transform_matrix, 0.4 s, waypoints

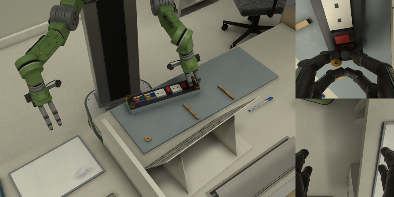R 407 -428 92, 0 0 -100, 97 25 0, 126, tips 18 -74 147, 18 74 147, -18 74 147, -18 -74 147. L 453 204 78, 6 25 -97, -98 20 0, 13, tips 19 15 146, 18 -14 146, -18 -6 144, -18 6 144. Base. Camera 1370 -361 1129, -63 24 -74, 37 93 -2
right matrix: -0.255 0.967 0.002 0.407 0.967 0.255 0.001 -0.428 0.001 0.003 -1.000 0.092; gripper: 0.126; thumb: 0.018 -0.074 0.147; index: 0.018 0.074 0.147; middle: -0.018 0.074 0.147; ring: -0.018 -0.074 0.147
left matrix: -0.194 -0.979 0.056 0.453 -0.947 0.202 0.251 0.204 -0.258 -0.005 -0.966 0.078; gripper: 0.013; thumb: 0.019 0.015 0.146; index: 0.018 -0.014 0.146; middle: -0.018 -0.006 0.144; ring: -0.018 0.006 0.144
base: 0.000 0.000 0.000

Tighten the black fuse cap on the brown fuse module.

right matrix: -0.255 0.967 0.002 0.407 0.967 0.255 0.001 -0.428 0.000 0.002 -1.000 0.092
left matrix: -0.114 -0.993 0.034 0.451 -0.959 0.119 0.256 0.204 -0.259 -0.003 -0.966 0.078; gripper: 0.019; thumb: 0.019 0.017 0.146; index: 0.018 -0.018 0.146; middle: -0.018 -0.012 0.146; ring: -0.018 0.012 0.145
